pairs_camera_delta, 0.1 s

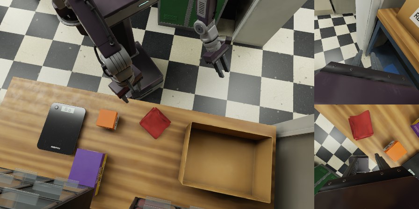R -101 -43 754, 4 30 95, -70 68 -19, 60. L 326 -157 912, 51 66 55, -70 69 -18, 30. Camera 864, 0 -27 -96

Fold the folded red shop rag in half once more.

done
